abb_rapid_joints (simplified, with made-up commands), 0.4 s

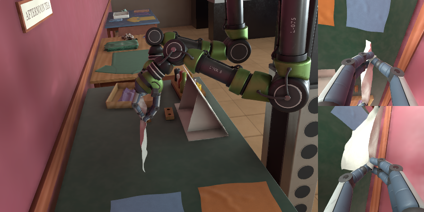R joints 6 -12 121 17 -108 -36, 452 -142 290, 54 57 -62, 60 25 76, 0, tips 0 -4 145, 12 5 147, -12 3 147. L joints -32 -11 122 -29 -67 -144, 454 64 292, 22 0 -98, 97 5 22, 0, tips 0 6 145, 12 -1 147, -12 -3 148. Torso joints 840. Base. Camera 479 959 743, -8 -90 -42, -99 12 -7
T_ROB_R: MoveAbsJ [5.9,-12.0,120.9,16.8,-108.4,-36.4], v10, fine, tool0;
T_ROB_R: g_MoveTo 0.0;
T_ROB_R: Set_thumb [0.0,-3.9,145.2];
T_ROB_R: Set_index [11.5,5.4,146.8];
T_ROB_R: Set_middle [-11.5,3.4,146.9];
T_ROB_L: MoveAbsJ [-32.3,-10.7,121.8,-29.4,-66.7,-144.2], v10, fine, tool0;
T_ROB_L: g_MoveTo 0.0;
T_ROB_L: Set_thumb [0.0,5.9,145.3];
T_ROB_L: Set_index [11.5,-1.5,146.7];
T_ROB_L: Set_middle [-11.5,-2.6,147.8];
Set_torso [840.4];
Set_base [0.0,0.0,0.0];

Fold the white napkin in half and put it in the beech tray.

T_ROB_R: MoveAbsJ [6.3,-12.0,120.9,16.9,-108.4,-36.7], v10, fine, tool0;
T_ROB_R: Set_thumb [0.0,15.4,134.1];
T_ROB_R: Set_index [11.5,-11.0,139.2];
T_ROB_R: Set_middle [-11.5,-11.8,138.3];
T_ROB_L: MoveAbsJ [-32.5,-10.5,121.6,-29.6,-66.9,-144.0], v10, fine, tool0;
T_ROB_L: g_MoveTo 0.2;
T_ROB_L: Set_thumb [0.0,-13.8,134.4];
T_ROB_L: Set_index [11.5,15.2,138.0];
T_ROB_L: Set_middle [-11.5,15.1,138.3];
Set_base [0.0,-6.8,0.0];
